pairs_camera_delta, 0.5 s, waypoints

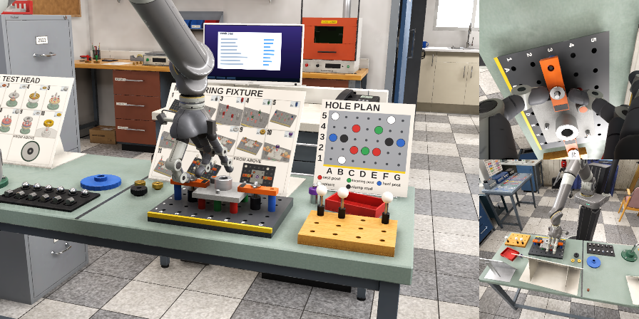R -114 45 1286, -2 96 29, 55 -23 80, 28, tips 0 -27 158, 30 111 167, 0 24 160, -30 114 166. Base. Camera 440, 1 -97 -26

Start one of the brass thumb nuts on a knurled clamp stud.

position x=-1 y=-13 z=-3 grip=-1 thumb thumb_x=+0 thumb_y=+1 thumb_z=+0 index index_x=+0 index_y=+13 index_z=-10 middle middle_x=+0 middle_y=+1 middle_z=+0 ring ring_x=+0 ring_y=+10 ring_z=-8 | base forward=+0 left=+0 turn_left=+0.0
